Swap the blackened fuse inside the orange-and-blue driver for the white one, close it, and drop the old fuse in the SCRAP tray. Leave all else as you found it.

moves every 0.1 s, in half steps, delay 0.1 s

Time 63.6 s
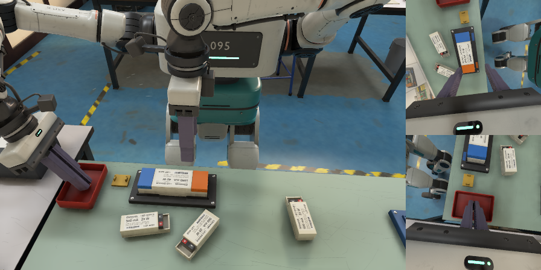C543 R436622344542590498494500400005e380552416 L494595350500600500506500600066e565525374

hold
hold
R500500500500500500525
hold
hold
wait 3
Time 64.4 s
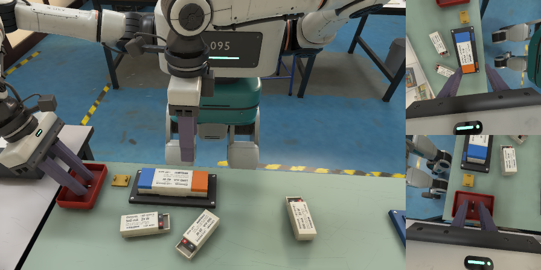C543 R436622344542590498494500400030e380552416 L494595350500600500506500600066e565525374

R499488498
R497468499
R496450500
R494440501e501492506
R491440500
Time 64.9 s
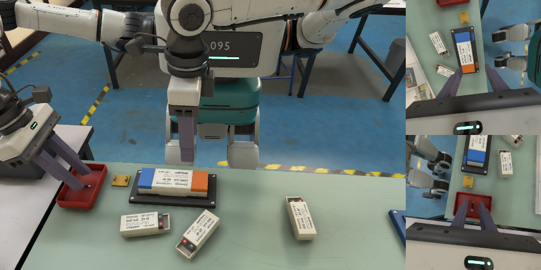C543 R435614344542591497494500400030e380550417 L494595350500600500506500600066e565525374

R489448501
R492466502
R497486499
R500498500
hold
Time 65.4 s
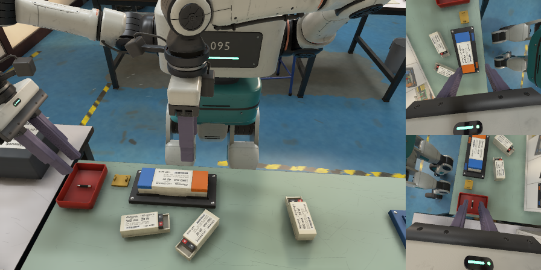C543 R433605344543590497494500400030e381548417 L494595350500600500506500600066e565525374

hold
hold
hold
hold
hold
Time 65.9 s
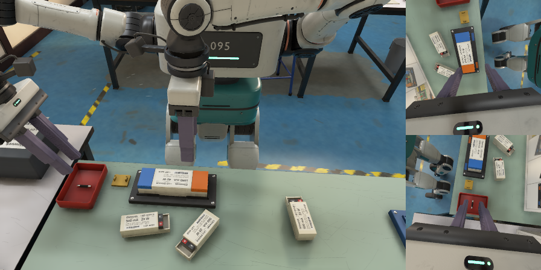C543 R433605345542590498494500400030e381548417 L494595350500600500506500600066e565525374

hold
hold
hold
hold
hold
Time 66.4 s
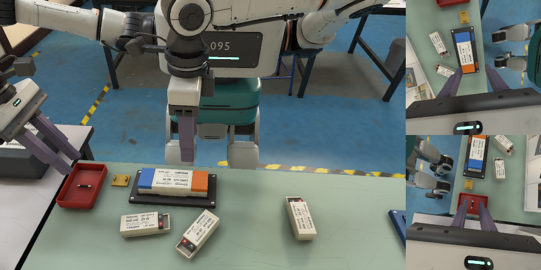C543 R433605345542590498494500400030e381548417 L494595350500600500506500600066e565525374

done
